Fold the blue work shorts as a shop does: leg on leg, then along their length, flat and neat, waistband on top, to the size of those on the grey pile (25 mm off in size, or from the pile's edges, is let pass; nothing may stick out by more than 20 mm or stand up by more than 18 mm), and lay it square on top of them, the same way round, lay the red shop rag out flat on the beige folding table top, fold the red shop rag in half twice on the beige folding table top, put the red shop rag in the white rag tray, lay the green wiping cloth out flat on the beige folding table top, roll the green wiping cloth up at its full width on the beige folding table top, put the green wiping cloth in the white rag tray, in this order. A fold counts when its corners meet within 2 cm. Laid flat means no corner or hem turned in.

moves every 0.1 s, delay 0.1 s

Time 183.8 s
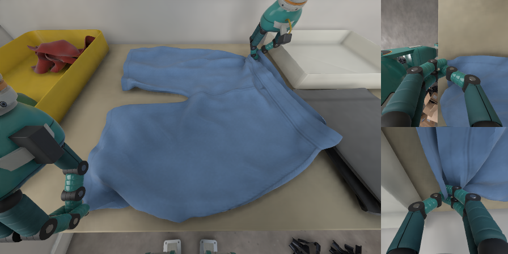C554 R560552366500593538400499500000t500497646i512505648m488502646e595467286 L464550256500596471500529596000t500499643i512497645m488499645e402454283 E500554

L505509501500499500500t500485490m500513493
L503510501t500486491i500511494m500512494
L501508500t500487492
Lt500478485i500518490m500518490
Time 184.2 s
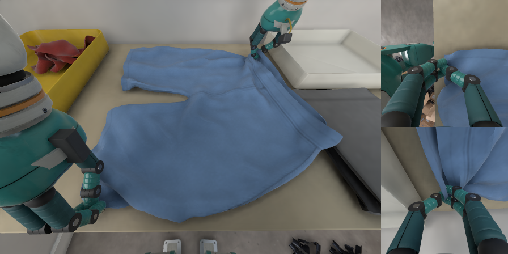C554 R560552366500592538400499500000t500497646i512505648m488502646e595467286 L467554257500596471499529596000t500499643i512497645m488499645e406457285 E500554

Lm500518489
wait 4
L500501500
hold
L500502500
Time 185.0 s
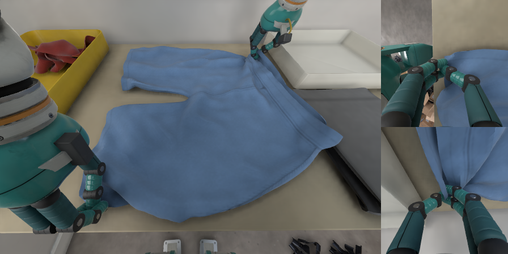C554 R560552366500592538400499500000t500497646i512505648m488502646e595467286 L467555257500596471499529596000t500499643i512498645m488499645e406458285 E500554

L500502499
L500502499
hold
hold
